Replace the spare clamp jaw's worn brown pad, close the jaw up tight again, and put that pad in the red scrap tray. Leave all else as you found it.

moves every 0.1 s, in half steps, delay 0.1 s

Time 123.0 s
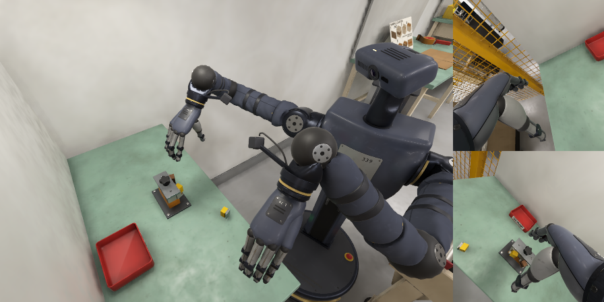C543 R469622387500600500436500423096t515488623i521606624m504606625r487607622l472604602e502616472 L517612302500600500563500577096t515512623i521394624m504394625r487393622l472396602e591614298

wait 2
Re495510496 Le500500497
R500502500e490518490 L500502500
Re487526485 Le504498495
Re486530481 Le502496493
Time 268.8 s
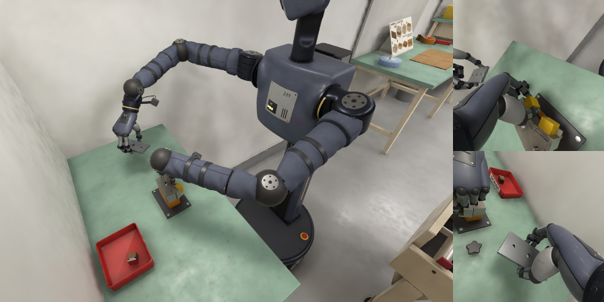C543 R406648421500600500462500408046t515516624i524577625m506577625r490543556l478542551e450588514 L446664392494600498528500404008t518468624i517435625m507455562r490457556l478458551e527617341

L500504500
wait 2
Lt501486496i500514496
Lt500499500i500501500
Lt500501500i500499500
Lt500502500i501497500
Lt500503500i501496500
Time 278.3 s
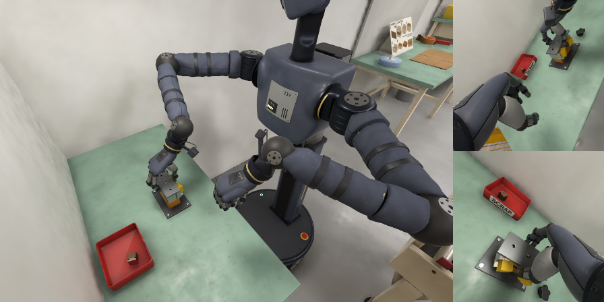C543 R444659381500600500418500442046t515516624i524577625m506577625r490543556l478542551e443587471 L501633342500600499600500505022t515479624i516427625m507457574r490460566l478461559e596597306

R498506501
R498508501
R498506501
R498504501
hold
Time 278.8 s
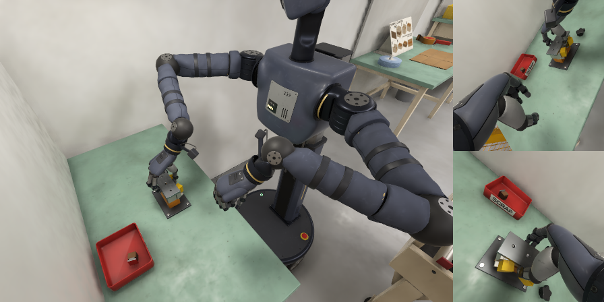C543 R444660381500600500418500442046t515516624i524577625m506577625r490543556l478542551e443588470 L501633342500600499600500505022t515479624i516427625m507457574r490460566l478461559e596597306

R501502502
R500504500
R500506500
hold
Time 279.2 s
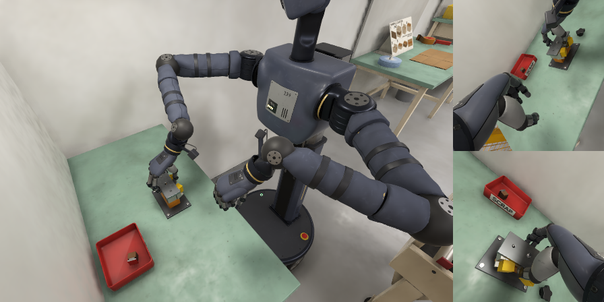C543 R444661380500600500418500443046t515516624i524577625m506577625r490543556l478542551e443588470 L501633342500600499600500505022t515479624i516427625m507457574r490460566l478461559e596597306

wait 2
R500506503t501513498i499494500m500494499
R500506500t500501500i500500501m500500501 L500500500
Rt500499500i500501500m500501500
Rt500498500i500503500m500503500
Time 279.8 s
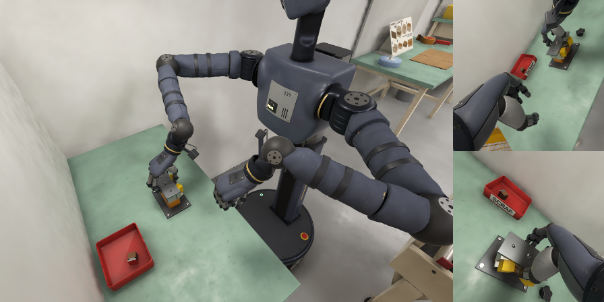C543 R443661380499600500418499442048t515515624i524578626m506577625r490543556l478542551e443589470 L501633342500600499600500505022t515479624i516427625m507457574r490460566l478461559e596597306

R501502502t500497500i500504499m500504499
Rt500492500i500508500m500508500r500499502l500499501
Rt500489500i500510500m500510500r500498504l500500503
Rt500492500r500499503l500498505
